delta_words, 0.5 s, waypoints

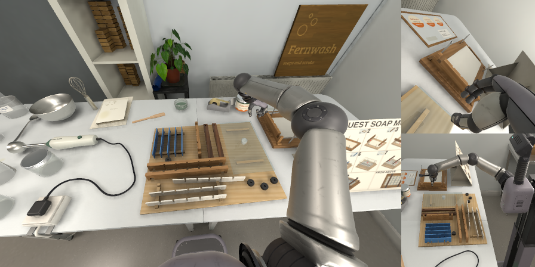R 264 426 497, 4 100 1, 100 -4 3, 28, tips 13 19 105, 20 60 106, 5 60 105, -9 34 55. Base. Head -6 49. Camera 565, 0 75 66, 100 0 0

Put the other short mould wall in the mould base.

R right 1 down 1t500500500i500500500m500500500r500500500 B499554497
